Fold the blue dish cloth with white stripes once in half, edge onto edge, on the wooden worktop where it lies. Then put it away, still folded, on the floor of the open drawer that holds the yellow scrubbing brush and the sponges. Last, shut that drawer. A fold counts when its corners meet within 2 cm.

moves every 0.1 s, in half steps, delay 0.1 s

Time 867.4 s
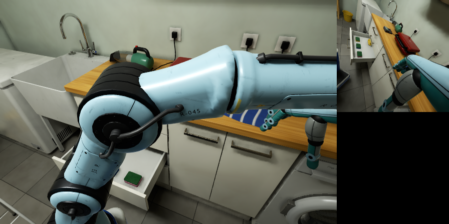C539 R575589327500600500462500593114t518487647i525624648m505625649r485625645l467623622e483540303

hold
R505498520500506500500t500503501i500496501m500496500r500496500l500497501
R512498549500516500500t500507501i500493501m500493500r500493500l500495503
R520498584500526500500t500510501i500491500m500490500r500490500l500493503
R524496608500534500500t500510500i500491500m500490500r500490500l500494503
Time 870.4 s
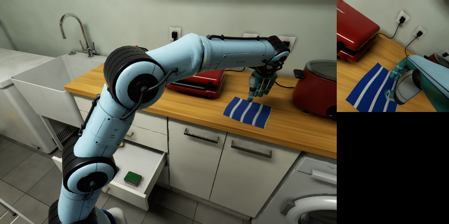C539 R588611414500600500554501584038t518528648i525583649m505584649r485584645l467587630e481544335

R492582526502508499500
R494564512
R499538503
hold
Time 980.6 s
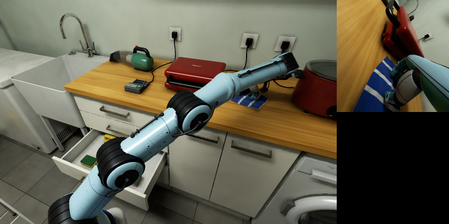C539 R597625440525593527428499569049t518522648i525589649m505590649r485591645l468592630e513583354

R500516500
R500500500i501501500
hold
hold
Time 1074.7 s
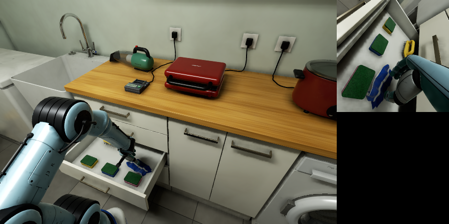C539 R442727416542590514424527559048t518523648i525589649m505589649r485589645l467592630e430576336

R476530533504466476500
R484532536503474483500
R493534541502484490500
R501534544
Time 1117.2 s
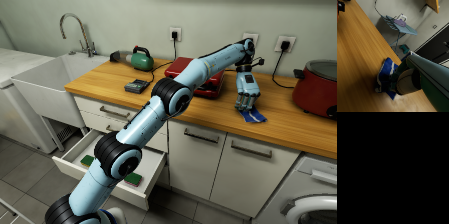C539 R588625415500600500511500401000t515547649i526561650m504563650r485558645l467560630e500582373

Rt503482500i499520501m500520501r499530503l498525501
Rt502476500i499524500m500524501r500523500l500523500
Rt501478500i499522499m500520499r501513499l501515499
Ri499518497m501515498r501508498l502509499
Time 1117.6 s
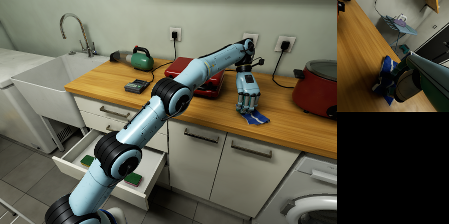C539 R588625415500600500511500401041t518526648i525584650m505586649r485583645l466586630e500582373

Rt500497500i500513498m501510499r500506499
Rt500499500i500509499
R500490500499498498500t500499500i501498501m500502501
R500474500499496498500t500506499i500498501m499502501r500501500l500501500
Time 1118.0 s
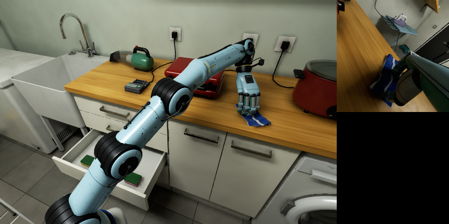C539 R589625415500600500511500401054t518523648i525595648m505595648r485589644l467591630e500582373

R497456493500488500500t501512499i500495501m499498501
R490448483500478500500t501517497i500493500m500496500
R482452471500468500500t501514497m500495499
R476462463500460500500t499488501i500498500m500495500
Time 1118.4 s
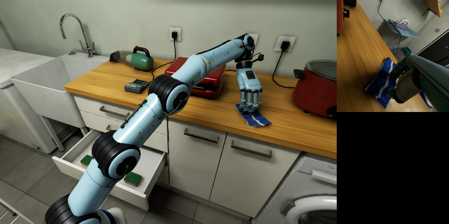C539 R587618412500600499522499403032t519540645i525587649m505592648r485590644l467592630e496574369

R471472458500456500500
R470476455500454500500
R468476455499454498500
R468476455499454498500
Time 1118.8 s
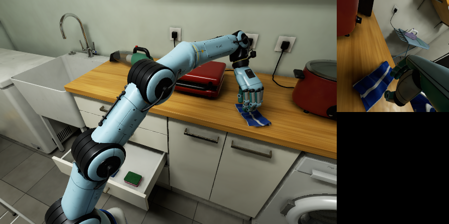C539 R583613405500600499547499412047t518523648i525588649m505588649r485590644l467592630e483557358

R468478455502454499500
R470480455502456499500
R469486453500456500500
R470496455500456500500
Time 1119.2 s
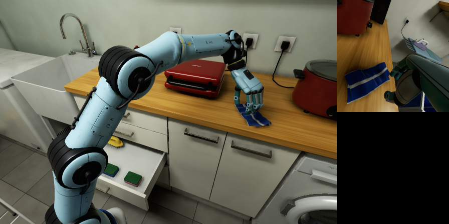C539 R577610397500600500569500428047t518523648i525588649m505588649r485590644l467592630e471545345

R469504453500454500500
R469510453500454500500
R469510453500454500500
R469510453500456500500
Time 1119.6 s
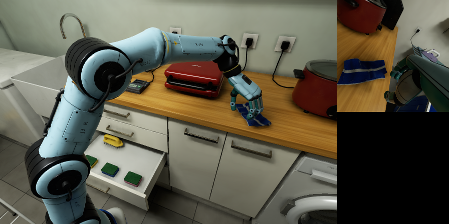C539 R572612389500600499587500450047t518523648i525588649m505588649r485590644l467592630e460538333

R471510452502456499500
R471510452502456499500
R472510454502456499500
R472508456499456498500
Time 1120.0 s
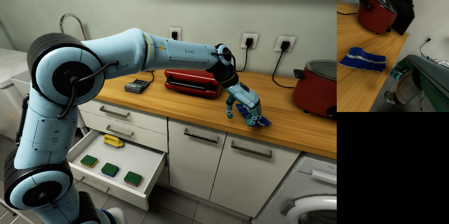C539 R567613381500600500597500475047t518523648i525588649m505588649r485590644l467592630e450533323

R477508465499464498500
R485504478
hold
hold
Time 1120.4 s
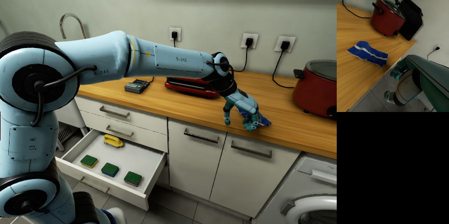C539 R564615377501600500600499490047t518523648i525588649m505588649r485590644l467592630e444532318

hold
R503498505498486501500t500498500i500503500m500502500r500502500l500502500
R506498513497470499500t500494500i500506500m500506500r500505500l500505500
R508498516495458498500t500492500i500508500m500508500r500508500l500507500
R507498519495456498500m500506500r500506500l500506500
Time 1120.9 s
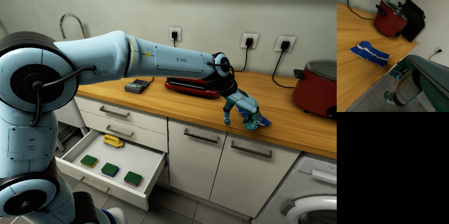C539 R565614378501600499600499501055t517519648i525592649m505592649r485593644l467596630e444532317

R507498519495456498500
R507498519495456498500
R509498518495456498500
R509496518495456498500
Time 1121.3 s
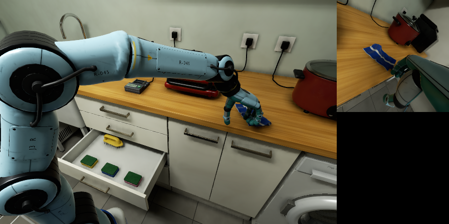C539 R566614381503600495596498527064t517515648i525596649m505597649r485598644l467600630e446531317

R509496518496456497500
R507496519496454497500
R507498519495454498500
R507498519495454498500
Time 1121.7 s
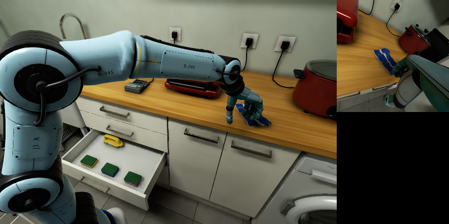C539 R567613384506600493585499552064t517515648i525596649m505597649r485598644l467600630e448531318

R509500520496456497500
R514500520497456495500
R519504522497456495500
R522506523497456493500
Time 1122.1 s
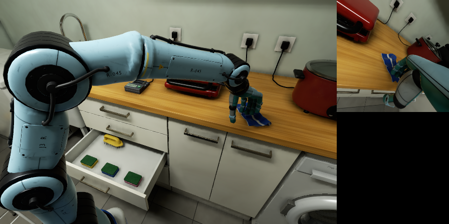C539 R569613388510599492569499573064t517515648i525596649m505597649r485598644l467600630e452533319

R524506522498456492500
R524506522500456491500
R524508522500456491500
R524508524498454492500
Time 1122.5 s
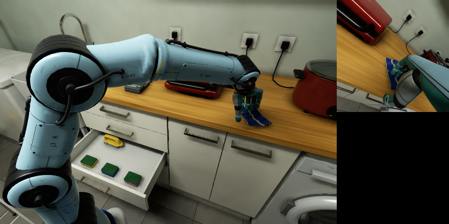C539 R574615392517598494547497588064t517515648i525596649m505597649r485598644l467600630e458535321

R524508524498454492500
R524508524499456494500
R524508522499456494500
R524510522498456492500
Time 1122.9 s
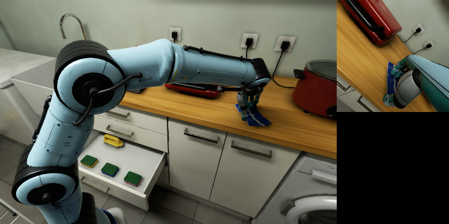C539 R578616396523597498521497598064t517515648i525596649m505597649r485598644l467600630e467538323

R523516520498460492500
R519522517499466494500
R514530511501478497500
R507534506
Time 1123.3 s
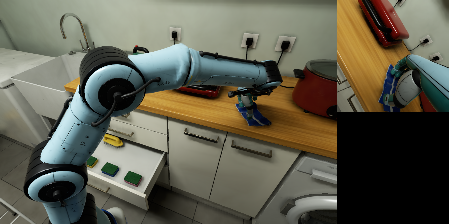C539 R582619400527596503498498600064t517515648i525596649m505597649r485598644l467600630e474542326

R503526501
hold
R500504500500500500500
hold
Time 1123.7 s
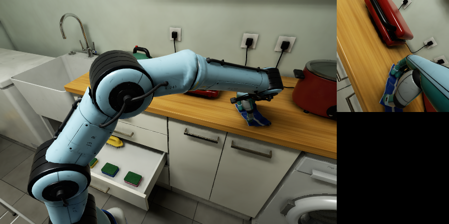C539 R583623400527596504495497600064t517515648i525596649m505597649r485598644l467600630e475543326

hold
R501506502
R501512502497498499500
R501516502
R501514502
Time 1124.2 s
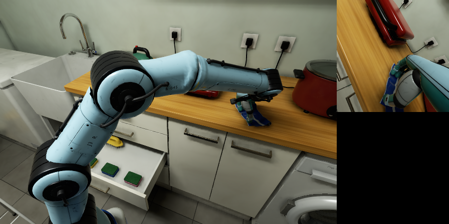C539 R583624401527596503495498600064t517515648i525596649m505597649r485598644l467600630e476544327

hold
R500506500
hold
hold
hold
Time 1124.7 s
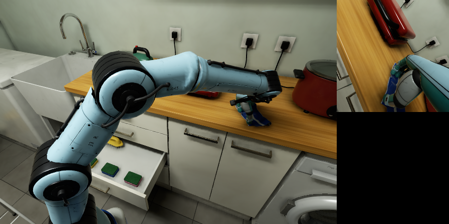C539 R583625401527596503494498600064t517515648i525597649m505597649r485598644l467600630e476544327

hold
Ri501501501
R500504500
R500506500
hold
R500508500
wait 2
R502508499500500500500i501502500
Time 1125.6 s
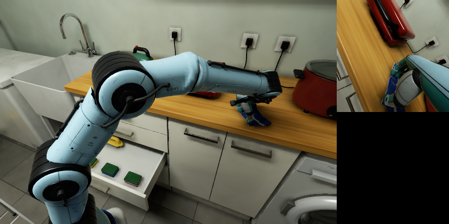C539 R583625401527596504494497600064t517515648i525596649m505597649r485598644l467600630e476544327

R502508499503500501500
hold
Ri500502500
Rt501500501i499500500
hold
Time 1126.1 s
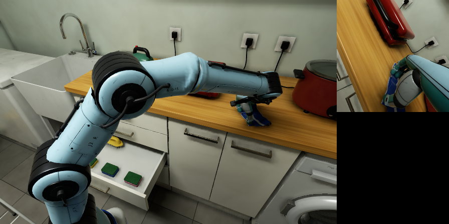C539 R583625401527596505495497600065t517515648i525598649m505597649r485598644l467600630e476544326

Ri500499500
Ri500499500
Rt501499500
hold
Rt501497500i500502500m500502500r500502500l500502500
R501508497t502493500i500505500m500506500r500505500l500504500
R502508495t502488500i500508500m500509500r500508500l501505500
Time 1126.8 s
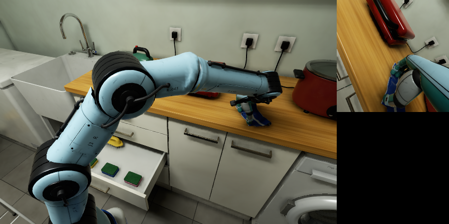C539 R583625401527596504495497600067t517514648i525599649m505599649r485600644l467603630e476544327

R503508492t502484500i500508500m500508500r500508500l501505499
R502508490t502484500m500505500l500504499
R502508490t503488499l500503499
R500508491
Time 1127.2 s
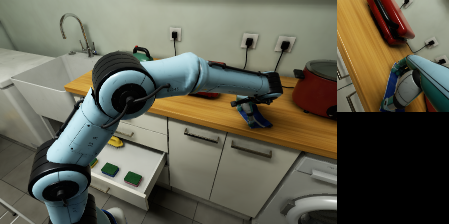C539 R583626400527596504494497600089t517500648i525607650m505607649r485608644l467608629e476544326

R500508491t502501500m500499500r500498500l500499500
R500508491t501510501i500497500m500497500r500495500l500495501
Rt501515501i500494500m500496500r500495500
R503510496i500494500r500496500
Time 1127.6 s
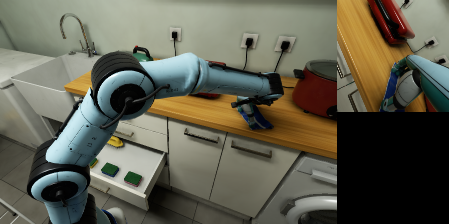C539 R583626398527596504495497600083t517503648i525604649m505605649r485604644l468605630e476544326

R502510499t501510501m500497500r500496500l500498500
Rt502506500r500496500l500496500
Rt502505500m500498500r500496500
Rt502503500l500498500
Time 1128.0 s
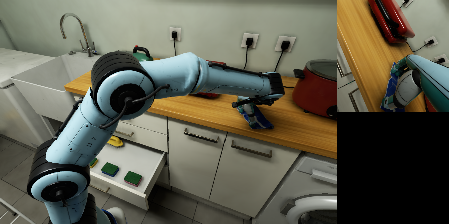C539 R583626398527596504495497600077t516506648i525602649m505601649r485598644l468600630e476544326

Rr500498500l500499500
Rm500499500l500499500
Rt502502500i500501500m500501500r500501500l500501500
Rt502499500i500504500m500504500r500506501l500503500
R499508503500500500500t502496500i500508500m500509500r500512500l500510499
Rt502494500i500509500m500509500r500512500l500511498
Rt502494500i500507500
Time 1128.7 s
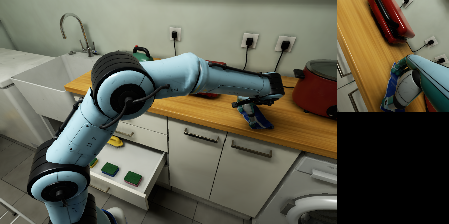C539 R583626399527596504495497600087t516504648i525608649m505609649r485608645l467610629e476544326

Rt503494500i501505499m500502500l500503499
Ri501503499r500501500
Rt504495500
Ri500500501
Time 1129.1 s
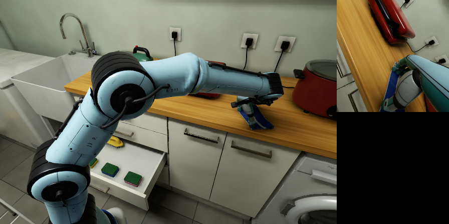C539 R583626399528596504495498600094t516500648i526613649m505611649r485611645l467613628e476544326

Rt504496500i499498501
hold
Rt504497500
Rt504498500
Rt502503501m500499500r500498500l500498501
R501504497t501508501i500497500m500498500r500495500l500496502
R501492497t501510501i500496500m500497500
R501476497t501510501
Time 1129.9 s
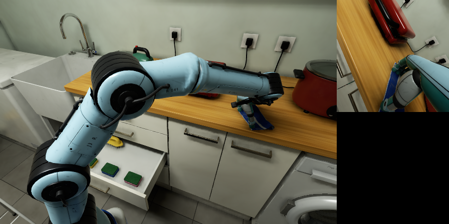C539 R583626398527596504495498600091t517501648i525610649m505610649r485608645l467610629e476544326

R501460497501508502500t501507500i500498500m500498500r500498500l500499501
R505452496502514504500t500501499m500498500r500497500l500498501
R503466496501514502500t500491499i500503500m500503500r500506500l500504498
hold
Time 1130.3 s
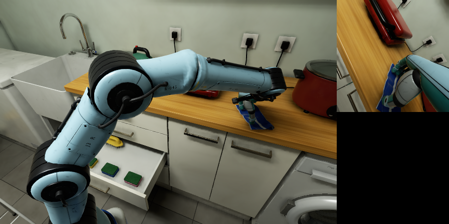C539 R584619398526596503499497600081t518509648i524608649m505607649r485605645l467607630e474542325

R500494500l500505498
R500498500
Rt501500500m500499500l500495502
R503496496501510502500t500504500i500497500m500496500r500496500l500488503
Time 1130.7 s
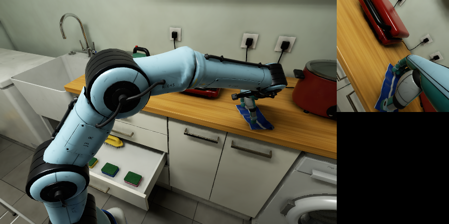C539 R584618398526596502502497600092t518501648i525610649m505611649r485612645l467613627e474542325

R508488494500524504500t500508500i500493500m500492500r500493500
R511482490499538507500t500510500i500491500m500490500r500490500l500493500
R515480489499544507500t500511500i500490500m500490500r500490500l500496500
R514482487502544508500t500510500i500490500m500495500r500490500l500496500
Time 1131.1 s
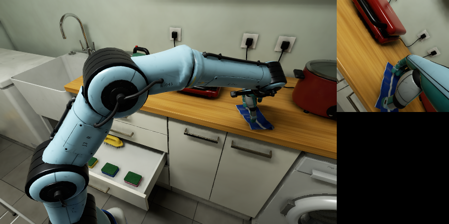C539 R585617396523597498516498599074t518510648i525602649m505601649r485603645l467600630e472541325

R513482485502544508500t500503500i500496500m500495500r500495500
R513484485502544508500t500503500i501496500m500496500r500496500
R513482485499546507500i500498500m500498500
R514486487501544506500t500499500i500499500r500499500
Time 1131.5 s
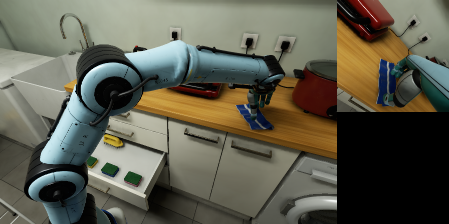C539 R587614394517598494542498591060t518516648i525594649m505595649r485595645l467597630e470539325

R512492488501542506500t500499500i500499500m500499500
R512500488504538503500t500501500
R512504488504536503500
R511506486504536500500
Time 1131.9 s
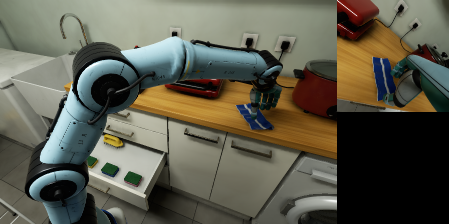C539 R589613391512599492563499577059t518517648i525593649m505594649r485595645l467597630e469539325

R509508487504534500500
R507508488504534500500
R510508489504534500500
R510508489507534501500
